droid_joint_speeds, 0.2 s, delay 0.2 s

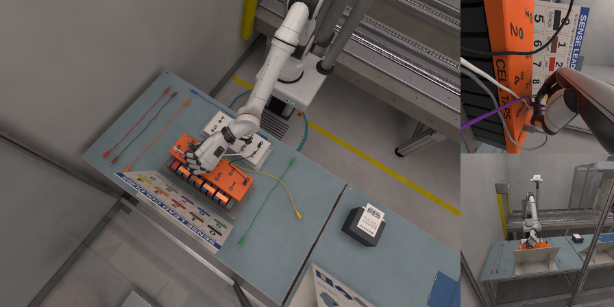R joints -3 20 117 69 -38 -95, 723 -114 146, 28 -76 -59, 95 31 6, 0, tips 21 52 155, 26 78 158, 10 64 89, -15 61 79, -32 59 72. Torso joints 525. Base. Camera 942 165 1113, -32 -14 -94, -54 84 5

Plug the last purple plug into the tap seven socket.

[0.00, 0.00, 0.00, 0.00, 0.00, 0.00, 1.00, 0.000, 0.000, 0.000, 0.000, 0.000, 0.000, 0.000, 0.000, 0.000, 0.000, 0.000, 0.000, 0.000, 0.000, 0.000, 0.000, 0.000, 0.000, 0.00]
